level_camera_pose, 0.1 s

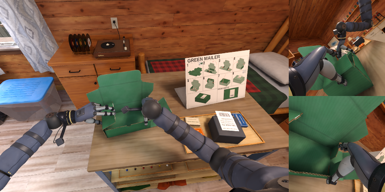R 7 562 420, -1 100 10, -3 -10 99, 96, tips 16 -18 119, 21 113 120, 4 113 122, -12 114 118, -29 111 98. L -178 520 364, 70 64 30, -65 75 -8, 95, tips 16 14 122, 23 -95 127, 6 -97 125, -10 -40 66, -21 -39 60. Base. Head -12 46. Camera 632, 0 72 70, 100 0 0
R502641355499600510497490599096t500500500i500500500m500500500r500500500l500500500 L455630341570564530435575492095t500500500i500500500m500500500r500500500l500500500 B500500500 E500500

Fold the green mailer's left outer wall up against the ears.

R502643355500600505497495600096t499501500i500485505 L455631341571564530435575492094t499498501i500491498m500505500
